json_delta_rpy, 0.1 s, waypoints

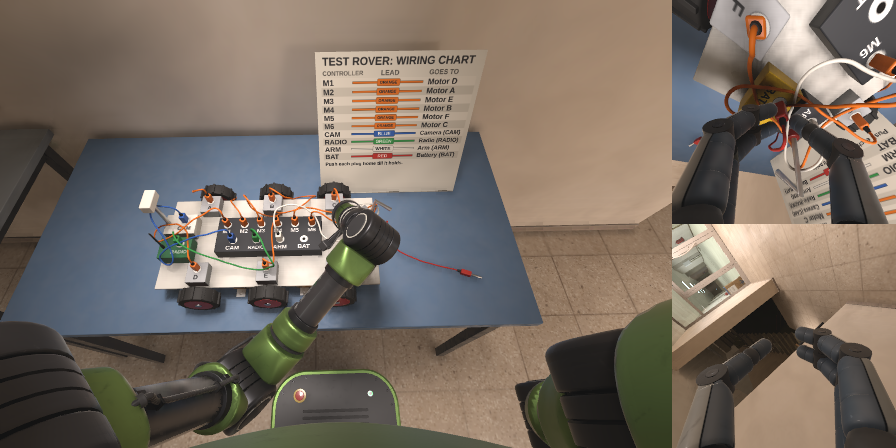R 108 -862 1210, 20 -87 -44, 39 49 -78, 26, tips 0 -22 146, 12 21 147, -12 21 147. L 470 -60 954, 27 -13 -95, 81 57 15, 12, tips 0 14 146, 12 -16 147, -12 -14 147. Base. Head -1 60. Camera 98 -5 1647, 50 -1 -87, -3 -100 0

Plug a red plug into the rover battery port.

{"right": {"position": {"x": -0.3, "y": -0.6, "z": -0.6}, "rotation": {"roll": 0.1, "pitch": -0.1, "yaw": 0.2}, "thumb": {"thumb_x": 0.0, "thumb_y": 0.1, "thumb_z": 0.0}, "index": {"index_x": 0.0, "index_y": 0.1, "index_z": -0.1}, "middle": {"middle_x": 0.0, "middle_y": 0.3, "middle_z": 0.1}}, "left": {"position": {"x": 0.4, "y": -0.2, "z": -0.9}, "grip": 0.01, "thumb": {"thumb_x": 0.0, "thumb_y": -6.4, "thumb_z": 0.0}, "index": {"index_x": 0.0, "index_y": 6.0, "index_z": 0.0}, "middle": {"middle_x": 0.0, "middle_y": 6.3, "middle_z": 0.1}}, "base": {"forward": 0.1, "left": 0.2, "turn_left": 0.0}, "head": {"pan": -0.2, "tilt": 0.0}}
